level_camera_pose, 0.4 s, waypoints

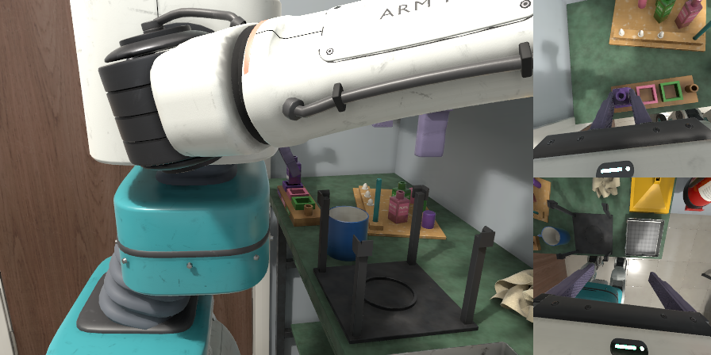R 149 96 458, 0 100 0, 6 0 -100, 128. L 75 348 1114, 42 91 7, 15 0 -99, 33. Base. Camera 427, 0 32 95, 100 -1 0
R537524364500600500506500400128 L519587528542591507515500401033 B500500500

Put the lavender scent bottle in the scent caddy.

L518589529542590507515500401024
